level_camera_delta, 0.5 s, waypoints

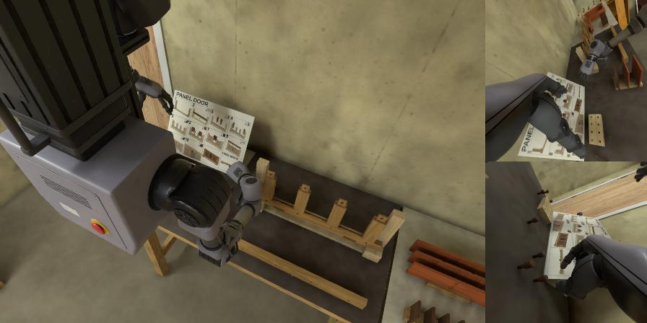R 6 1069 876, 18 78 60, -74 -29 60, 13, tips 15 27 124, 22 66 126, 5 43 74, -11 40 67, -27 38 60. L -319 767 943, -1 100 0, -100 -1 -5, 96, tips 15 12 123, 26 -105 124, 5 -106 125, -16 -106 122, -40 -102 103. Base. Camera 1141, 2 74 67, 100 -2 0

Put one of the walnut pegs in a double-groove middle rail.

R501540501499500500499t500499500i500500499m500500501r500500500l500500500 L500500500 B500500500
